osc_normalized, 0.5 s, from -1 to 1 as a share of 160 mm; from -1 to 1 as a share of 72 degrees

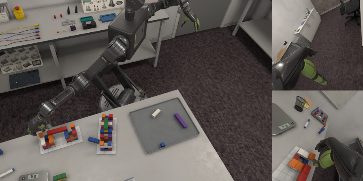R -203 -801 136, 0 -1 -100, -67 -74 0, 33, tips 15 22 124, 23 71 125, 6 71 125, -10 40 66, -21 39 59. L 366 343 367, 0 0 -100, -100 0 0, 96, tips 15 12 123, 21 -106 124, 4 -106 125, -13 -107 122, -28 -104 102. Base. Camera 542 -1142 1469, -21 55 -81, 90 42 6

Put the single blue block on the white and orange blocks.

[0.010, -0.005, 0.001, 0.000, 0.000, 0.000, 0.31, 0.000, 0.000, 0.000, 0.000, 0.000, 0.000, 0.000, 0.000, 0.000, 0.000, 0.000, 0.000, 0.000, 0.000, 0.000, 0.000, 0.000, 0.000, 0.000, 0.000, 0.000, -1.00, 0.000, 0.000, 0.000, 0.000, 0.000, 0.000, 0.000, 0.000, 0.000, 0.000, 0.000, 0.000, 0.000, 0.000, 0.000, 0.000, 0.000, 0.000]
